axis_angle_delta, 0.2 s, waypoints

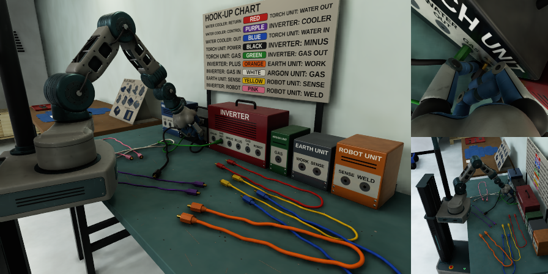R 556 345 58, 57 12 -81, 23 -97 1, 18, tips 0 -15 157, -14 0 124, 0 22 160, 24 0 96. Base. Camera 138 -742 391, 37 88 -28, 92 -39 -2

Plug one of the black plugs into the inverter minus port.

position: 0.6 0.4 0.3; rotation: 0.48 -0.83 -0.30 0.9; gripper: 0.3; thumb: 0.0 0.1 0.0; index: -0.1 0.0 -0.2; middle: 0.0 -1.2 -0.5; ring: 0.0 0.0 0.3
base: 0.0 0.0 0.0
